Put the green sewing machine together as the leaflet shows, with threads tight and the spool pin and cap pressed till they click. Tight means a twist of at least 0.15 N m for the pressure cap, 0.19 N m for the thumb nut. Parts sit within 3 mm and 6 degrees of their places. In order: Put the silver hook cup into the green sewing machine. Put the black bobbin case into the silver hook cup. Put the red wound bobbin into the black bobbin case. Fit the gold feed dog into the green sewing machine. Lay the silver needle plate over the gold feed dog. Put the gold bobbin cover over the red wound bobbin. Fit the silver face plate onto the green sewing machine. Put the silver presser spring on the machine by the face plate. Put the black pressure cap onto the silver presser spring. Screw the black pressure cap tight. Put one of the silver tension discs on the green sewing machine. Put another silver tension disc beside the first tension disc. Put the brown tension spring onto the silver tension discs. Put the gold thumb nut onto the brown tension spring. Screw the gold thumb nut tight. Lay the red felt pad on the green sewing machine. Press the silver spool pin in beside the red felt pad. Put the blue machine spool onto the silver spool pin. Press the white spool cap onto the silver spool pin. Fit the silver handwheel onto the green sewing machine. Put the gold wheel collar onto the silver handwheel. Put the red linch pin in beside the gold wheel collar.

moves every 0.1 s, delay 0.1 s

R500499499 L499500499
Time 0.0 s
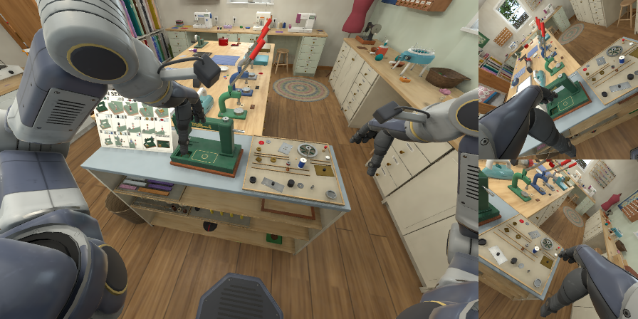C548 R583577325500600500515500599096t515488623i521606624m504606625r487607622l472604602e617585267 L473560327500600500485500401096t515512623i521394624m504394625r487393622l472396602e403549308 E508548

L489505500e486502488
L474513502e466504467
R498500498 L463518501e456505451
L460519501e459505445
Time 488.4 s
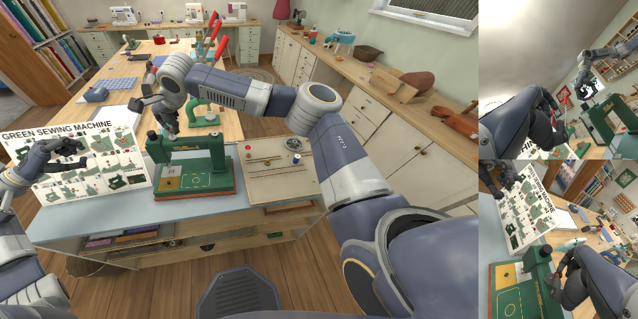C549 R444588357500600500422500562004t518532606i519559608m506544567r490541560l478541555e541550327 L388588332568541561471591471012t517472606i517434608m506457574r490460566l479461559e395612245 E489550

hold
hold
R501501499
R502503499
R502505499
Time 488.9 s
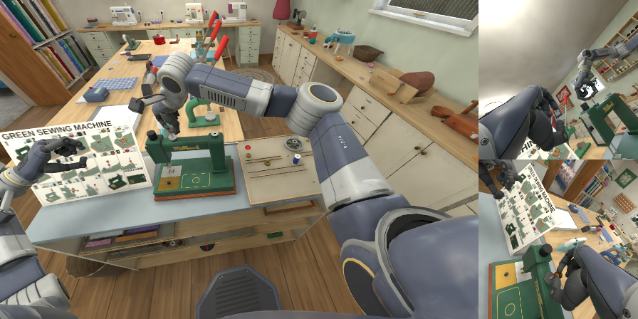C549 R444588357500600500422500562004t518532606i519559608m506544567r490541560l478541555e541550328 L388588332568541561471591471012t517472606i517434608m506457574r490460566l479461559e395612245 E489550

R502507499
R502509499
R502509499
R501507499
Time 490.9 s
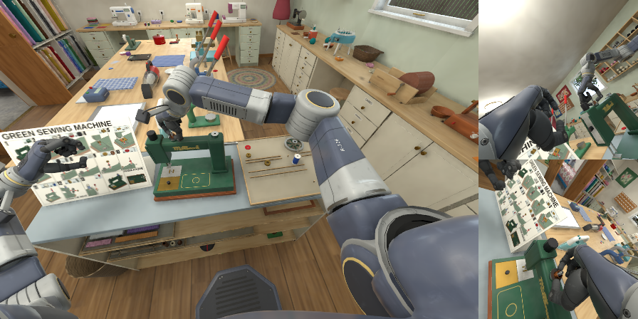C549 R444595357500600500422500562011t518528607i518563608m506544568r490541561l478541555e542554328 L388588332568541561471591471012t517472606i517434608m506457574r490460566l479461559e395612245 E489550

Rt500501499i499503499m500500504r500499503l500500502
Ri500500499m500500503r500500502
R502498500i500499500r500500502l500500501
R502495501l501499502e498495500
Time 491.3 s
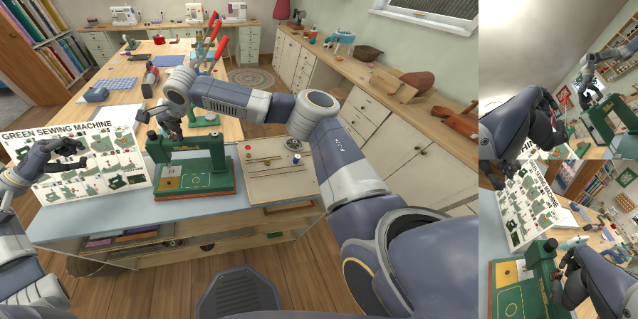C549 R444595357500600500422500562014t518527606i517568607m506544573r490540564l478540557e542554328 L388588332568541561471591471012t517472606i517434608m506457574r490460566l479461559e395612245 E489550

R502490500m500500501
R501485499
R502481498
R503477499
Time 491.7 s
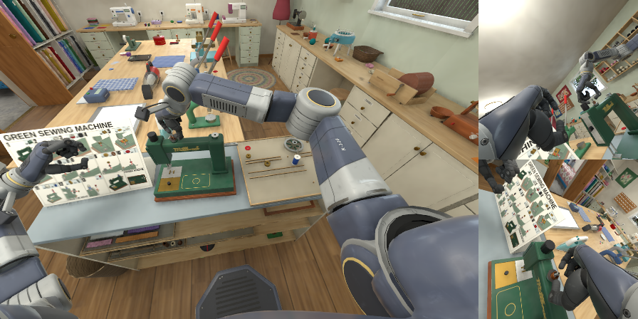C549 R444592357500600500422500562013t518527606i517567608m506543574r490540566l479539559e542551328 L388589332568541561471591471012t517472606i517434608m506457574r490460566l479461559e396613245 E489550

R506477499
R509480500
R509485500
hold
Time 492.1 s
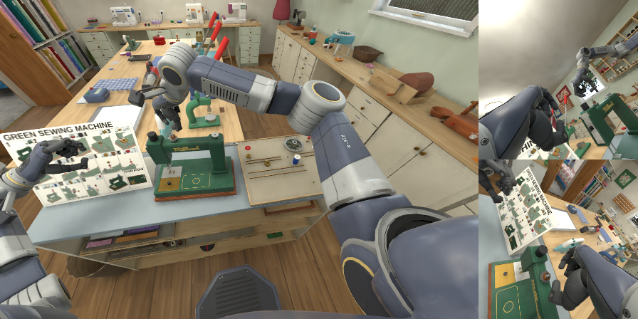C549 R447582358500600500422500562013t518527606i517567608m506543574r490540566l479539559e543548328 L388589332568541561471591471012t517472606i517434608m506457574r490460566l479461559e396613245 E489550

R502498499
hold
hold
Rt500499501i500501502m500500501
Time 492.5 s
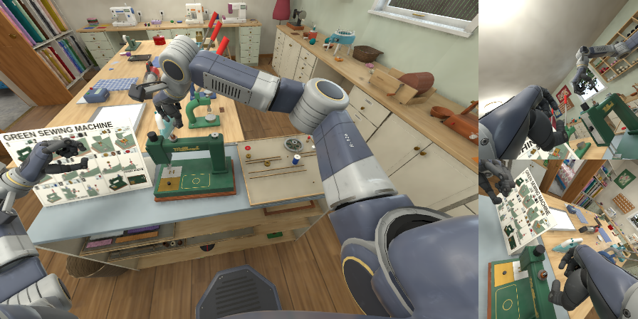C549 R447582358500600500422500562013t518527606i517567608m506543574r490540566l479539559e543548327 L388589332568541561471591471012t517472606i517434608m506457574r490460566l479461559e396613245 E489550

Rt500494509i500508511m499501512
Rt500480517i501523517m498515535
Rt499469516i503533513m499537546
Rt498469508i506528505m501557537
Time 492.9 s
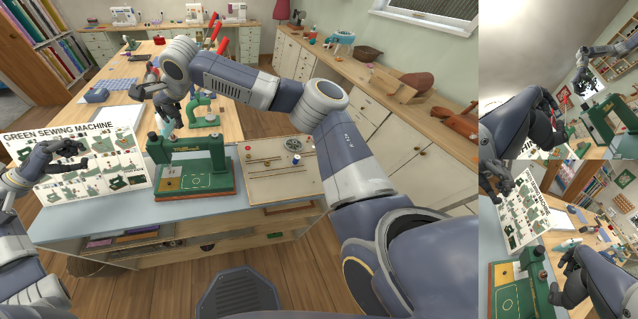C549 R447582358500600500422500562036t518515620i517584623m505549599r490540566l479539559e543548327 L388589332568541561471591471012t517472606i517434608m506457574r490460566l479461559e396613245 E489550

Rt498479500i506515499m502543517
Ri504505499m501527502
Rt499496499m500512499
hold
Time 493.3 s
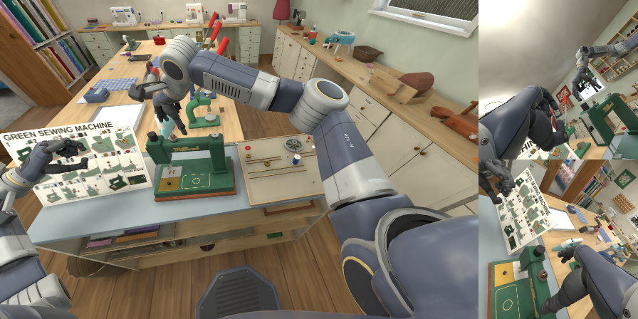C549 R447582358500600500422500562096t516489623i523605624m506599626r490540566l479539559e543548327 L388589332568541561471591471012t517472606i517434608m506457574r490460566l479461559e396613245 E489550

hold
R506499500t500508501i500494501m500496500e504498499
R511499502500499500500t500512501i500485501m500488500e509498500
R519498505500498500500t500513501i500486501m500488500
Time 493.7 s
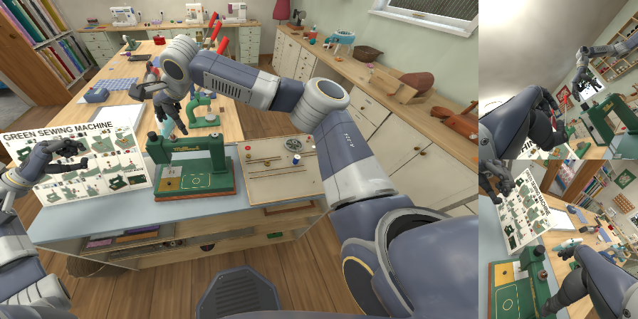C549 R448581358500600500422500562096t515492624i524602625m506603625r490540566l479539559e545546327 L388588332568541561471591471012t517472606i517434608m506457574r490460566l479461559e396612245 E489550

R527498507500496500500t500513500i500488500m500488500
R534499510500495500500t500513500i500488500m500488500
R539498513500494500500t500513500i500489500m500488500
R544497514500494500500t500513500i500488500m500488500e534507497
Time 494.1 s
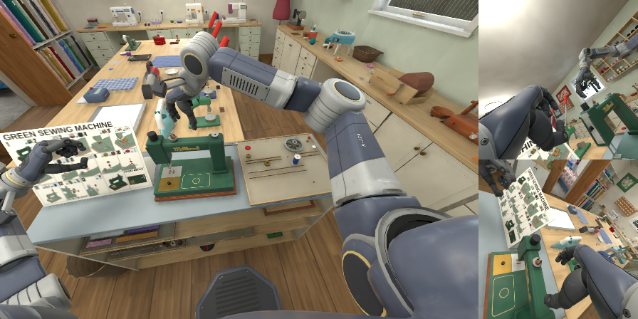C549 R460581362500600500418500557062t515508624i524584626m506587625r490540566l479539559e557550328 L388589332568541561471591471012t517472606i517434608m506457574r490460566l479461559e396613245 E489550

R547497515500493500500t500510500i500495500m500488500e535506495
R548498516500493500500t500503500i500495500m500495500e531509495
R548502517499493500500t500502500i500497500m500496500e528512494
R543512517499492500500t500501500e524516494
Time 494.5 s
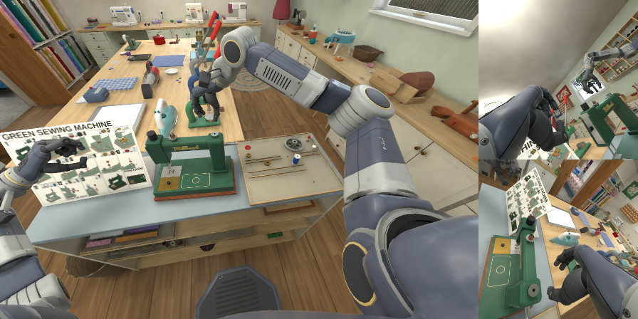C549 R478580368500600501413500549042t515519624i524576626m506575625r490540566l479539559e569552326 L388588332568541561471591471012t517472606i517434608m506457574r490460566l479461559e395612245 E489550

R536521516500492500500t501513498i499493499m500493498r500501498l500500499
R532530515500492500500t500503500i500497500m500498500r500501500l500499500
R530536514500491500500t500499500i500501500m501500500
R529537515500491500500m500503501r500500501l500500501
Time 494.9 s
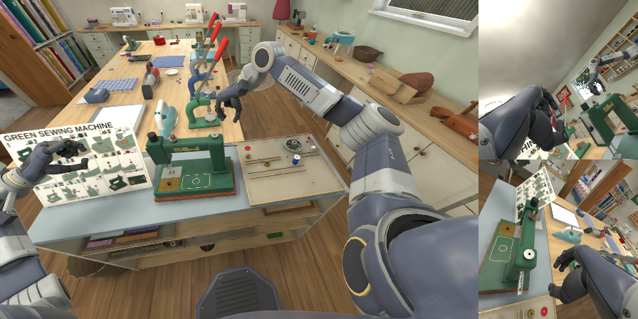C549 R494590376500600500408500539030t516526623i523570625m506571624r490541565l479539559e578562323 L388589332568541561471591471012t517472606i517434608m506457574r490460566l479461559e395613245 E489550

R529537515500492500500
R528538512500492500500e504519496
R525539509501492500500e503517497
R519542507501493499500e499520497
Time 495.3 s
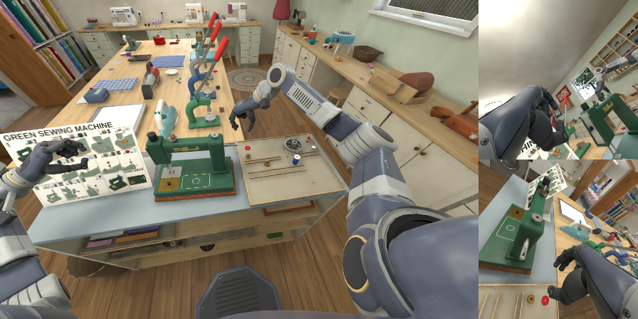C549 R506606382499600499403500526038t515520624i524574625m506573625r490541566l479539560e581572321 L388589332568541561471591471012t517472606i517434608m506457574r490460566l479461559e395613245 E489550

R513546505500495499500e495522497
R509549504500496500500e492522497
R506549504500496500500e489521498
R504544502e489518498
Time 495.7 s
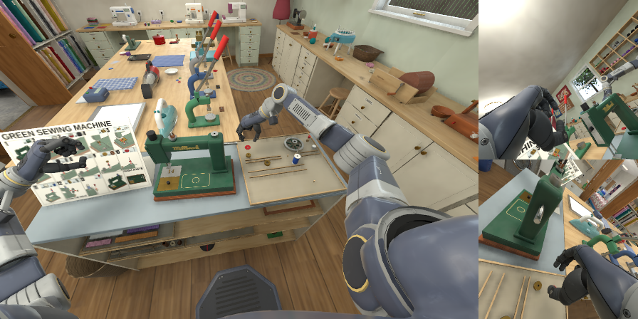C549 R512625385500600500402500518038t515520624i524574625m506573625r490541566l479539560e580580319 L388588332568541561471591471012t517472606i517434608m506457574r490460566l479461559e395612245 E489550

R502537500501499500500
R501528499
R501521498
R501513499
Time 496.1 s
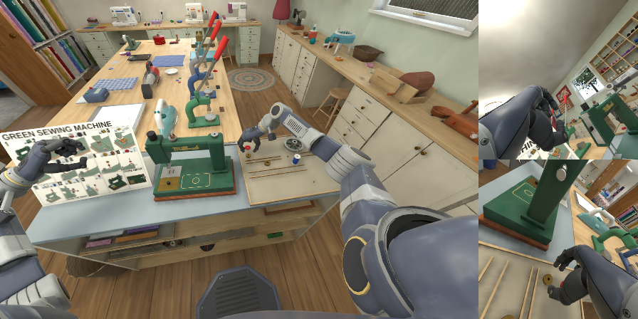C549 R513644386500600500401500515038t515520624i524574625m506573625r490541566l479539560e576589318 L388588332568541561471591471012t517472606i517434608m506457574r490460566l479461559e395612245 E489550

R500507499
hold
hold
hold
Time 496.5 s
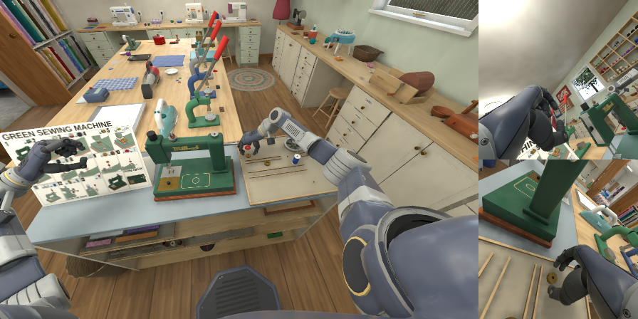C549 R513647386500600500401500515038t515520624i524574625m506573625r490541566l479539560e575590317 L388588332568541561471591471012t517472606i517434608m506457574r490460566l479461559e395612245 E489550

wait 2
R500503500
R500506500
R500507499
R500506499
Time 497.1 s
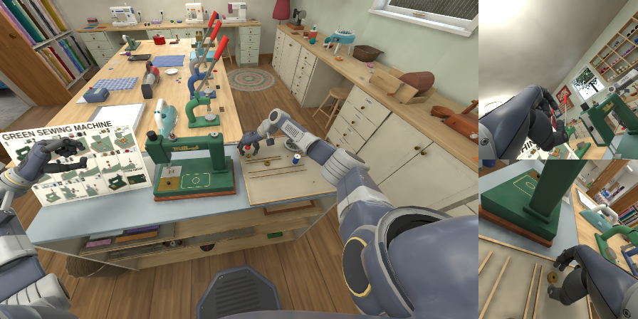C549 R513648386500600500401500515038t515520624i524574625m506573625r490541566l479539560e574590318 L388588332568541561471591471012t517472606i517434608m506457574r490460566l479461559e395612245 E489550

R501505499
R501503498
hold
hold
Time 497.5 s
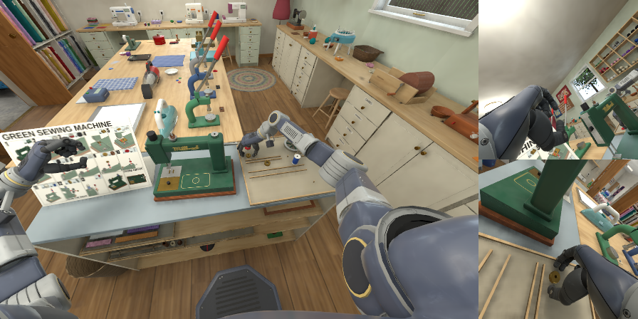C549 R513650386500600500401500515038t515520624i524573625m506573625r490541566l479539560e574591317 L388588332568541561471591471012t517472606i517434608m506457574r490460566l479461559e395612245 E489550

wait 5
R500500499i500499500
hold
hold
hold
Rt500504500i500495500m500495500
hold
Rt500504500i500495500m500495500
Rt500504500i500495500m500495500
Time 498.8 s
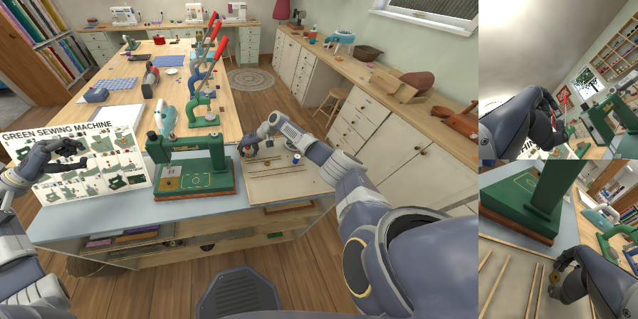C549 R513650386500600500401500515031t515523624i524569625m506569625r490541566l479539560e574591317 L388588332568541561471591471012t517472606i517434608m506457574r490460566l479461559e395612245 E489550

Ri500495500m500495500
Rt500504500i500494500m500495500
Rt500504500i500494500m500495500
Rt500504500i500494500m500495500
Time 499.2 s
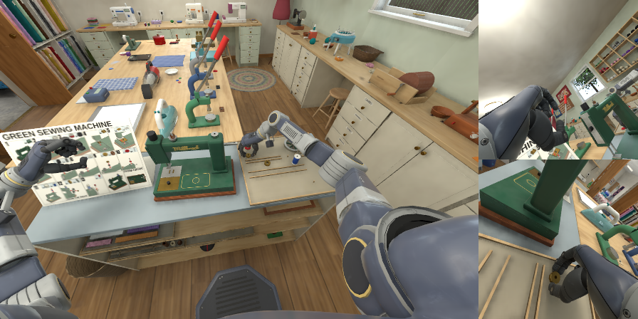C549 R513650386500600500401500515023t515526624i524565626m506564625r490541566l479539560e574591317 L388588332568541561471591471012t517472606i517434608m506457574r490460566l479461559e395612245 E489550

Rt500499500i500494500m501500500
Rt500502499i500498499m500499499
Rt500508498i499497498m500497498r500500499l500500499
R502499499t501513497i499496498m500494498r500500497l500500497
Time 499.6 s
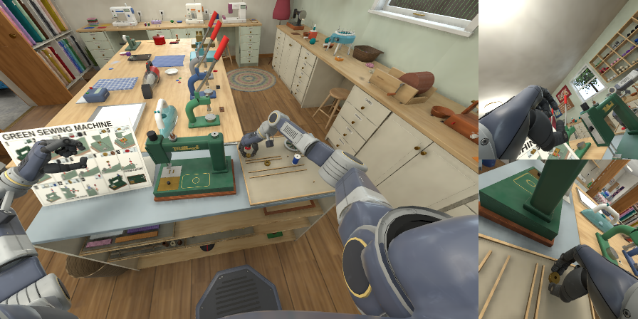C549 R513650386500600500401500515021t515526624i524561626m506563626r490541566l479539560e574591317 L388588332568541561471591471012t517472606i517434608m506457574r490460566l479461559e395612245 E489550

R502496499t501513497i499494498l501500497
R501493499r500500497
R500490498r500500497l501501498
R500489498l501500498
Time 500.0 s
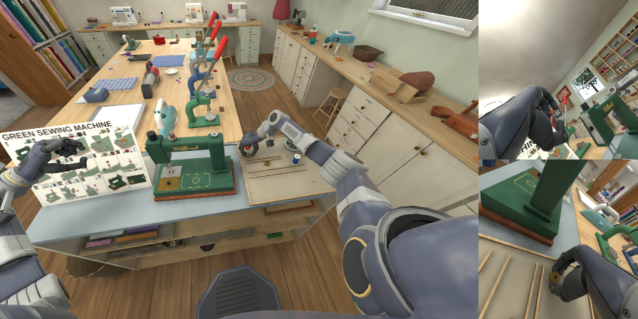C549 R513649386500600500401500515018t515528624i524561625m507562625r490541563l479539557e574590317 L388588332568541561471591471012t517472606i517434608m506457574r490460566l479461559e395612245 E489550

R501488499r500500497l500500498
R501490499r500500497l500500498e501492503
Re500494503
Rr500501497l500501498
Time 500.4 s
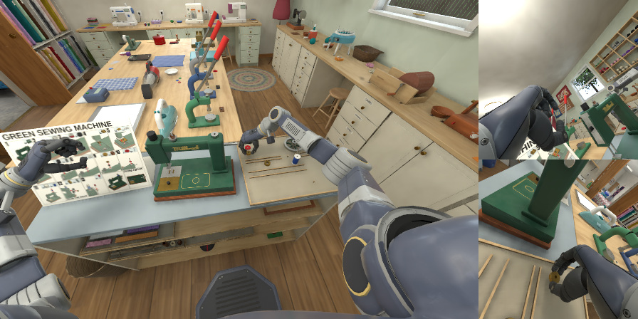C549 R513645386500600500401500515018t515528624i524561625m507562625r490540559l479540554e576588318 L388588332568541561471591471012t517472606i517434608m506457574r490460566l479461559e395613245 E489550

hold
hold
R500494498m499494497r499501499l500501499
R500489498
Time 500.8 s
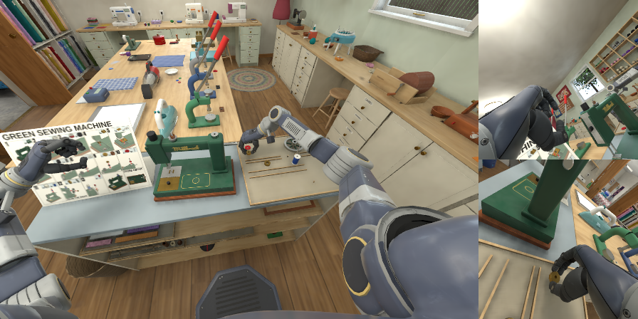C549 R513645386500600500401500515018t515528624i524561625m507562625r490541557l479541552e576588318 L388588332568541561471591471012t517472606i517434608m506457574r490460566l479461559e395612245 E489550

R500483498
R499477499500499500500t502511497m500495498r500501499
R498467500
R497461500
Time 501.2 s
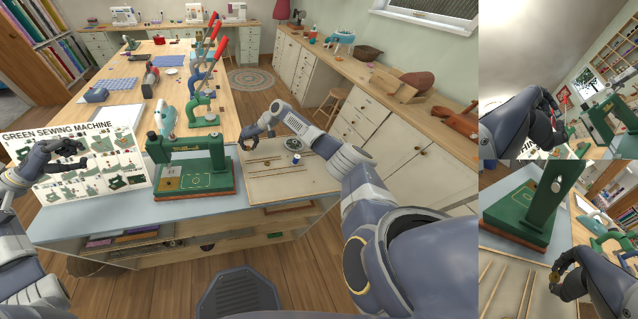C549 R512634386500600500401500514018t516528624i524561625m506562625r490543556l478542551e577584319 L388588332568541561471591471012t517472606i517434608m506457574r490460566l479461559e395612245 E489550

R498458498500499500500e501478507
R498458496499498500500e501477507
R496458495e499479506
R492458494500499500500e497480505
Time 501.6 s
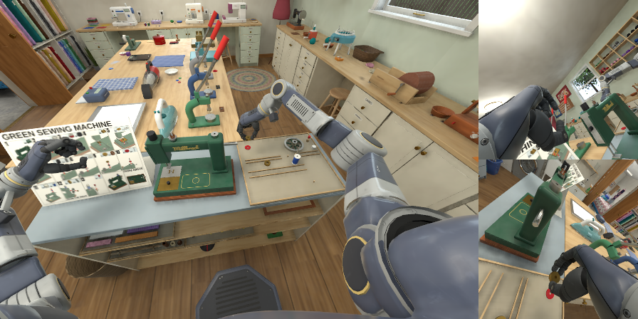C549 R510615385500600500401500512018t516528624i524561625m506562625r490543556l478542551e578574321 L388588332568541561471591471012t517472606i517434608m506457574r490460566l479461559e395612245 E489550

R486457490500497500500e493479506
R481459485500496500500e491481506
R479462485500496500500e490480506
R479464486500496500500
